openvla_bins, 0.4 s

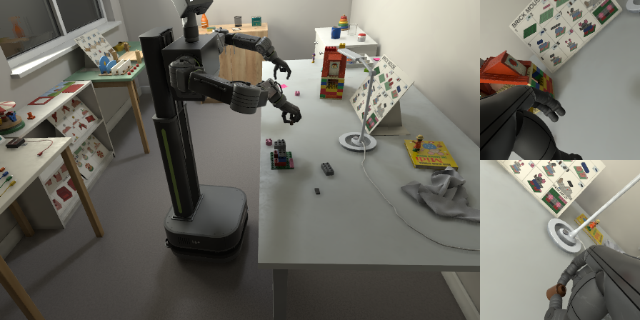R 235 -164 1453, 10 83 54, 99 -5 -11, 5, tips 15 26 90, 15 49 91, 6 38 52, -9 35 47, -18 35 43. L 233 -461 1804, 6 83 55, -100 4 5, 52, tips 13 -7 104, 20 -71 105, 6 -72 105, -8 -34 55, -18 -33 50. Base. Camera 1527, -6 -83 -55

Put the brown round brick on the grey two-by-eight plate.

93 153 97 127 129 126 0 128 128 128 128 128 128 128 128 128 128 128 128 128 128 128 128 128 128 128 128 128 164 128 128 128 128 128 128 128 128 128 128 128 128 128 128 128 128 128 128
